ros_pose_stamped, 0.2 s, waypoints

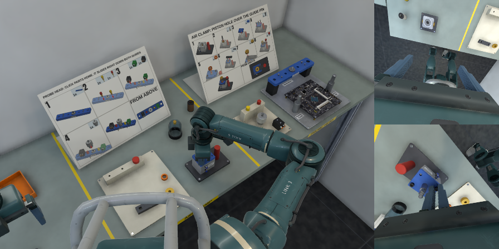R 424 -408 934, 0 0 -100, -83 56 0, 9. L 354 138 1202, 0 0 -100, 0 -100 0, 110. Base. Camera -74 -2 1860, 54 -37 -76, -57 -82 0
right_pose: {position: {x: 0.4238, y: -0.4080, z: 0.9337}, orientation: {x: 0.471, y: -0.882, z: 0.002, w: 0.001}}
right_gripper: {position: 0.0086}
left_pose: {position: {x: 0.3536, y: 0.1377, z: 1.2017}, orientation: {x: 1.000, y: 0.001, z: 0.000, w: 0.000}}
left_gripper: {position: 0.1100}
base: {forward: 0.0000, left: 0.0000, turn_left: 0.000}

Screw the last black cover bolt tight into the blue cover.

right_pose: {position: {x: 0.4238, y: -0.4082, z: 0.9326}, orientation: {x: 0.044, y: -0.999, z: 0.002, w: 0.001}}
right_gripper: {position: 0.0004}
left_pose: {position: {x: 0.3539, y: 0.1374, z: 1.2015}, orientation: {x: 1.000, y: 0.001, z: 0.000, w: 0.000}}
base: {forward: -0.0002, left: -0.0001, turn_left: 0.000}
